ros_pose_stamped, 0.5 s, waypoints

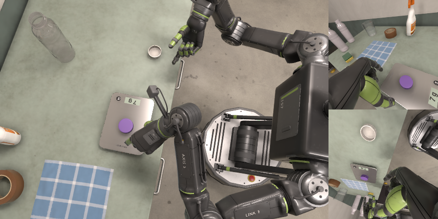R 504 -126 176, 44 90 2, -16 11 -98, 53, tips 15 0 125, 15 93 126, 6 43 74, -10 40 66, -21 39 59. L 561 155 150, 28 -19 -94, -61 -79 -2, 53, tips 15 0 125, 15 -93 125, 6 -43 74, -10 -40 66, -21 -39 59. Camera 457 260 935, 5 -24 -97, -98 -20 0
right_pose: {position: {x: 0.5039, y: -0.1260, z: 0.1757}, orientation: {x: -0.662, y: 0.225, z: -0.094, w: 0.709}}
right_gripper: {position: 0.0532}
right_thumb: {thumb_x: 0.0146, thumb_y: -0.0001, thumb_z: 0.1246}
right_index: {index_x: 0.0147, index_y: 0.0930, index_z: 0.1258}
right_middle: {middle_x: 0.0060, middle_y: 0.0433, middle_z: 0.0738}
right_ring: {ring_x: -0.0096, ring_y: 0.0403, ring_z: 0.0659}
right_little: {little_x: -0.0210, little_y: 0.0390, little_z: 0.0593}
left_pose: {position: {x: 0.5607, y: 0.1554, z: 0.1496}, orientation: {x: 0.933, y: -0.318, z: 0.163, w: 0.045}}
left_gripper: {position: 0.0530}
left_thumb: {thumb_x: 0.0149, thumb_y: -0.0004, thumb_z: 0.1245}
left_index: {index_x: 0.0148, index_y: -0.0932, index_z: 0.1254}
left_middle: {middle_x: 0.0061, middle_y: -0.0435, middle_z: 0.0743}
left_ring: {ring_x: -0.0100, ring_y: -0.0399, ring_z: 0.0660}
left_little: {little_x: -0.0212, little_y: -0.0387, little_z: 0.0593}

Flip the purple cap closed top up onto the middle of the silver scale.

finished: true
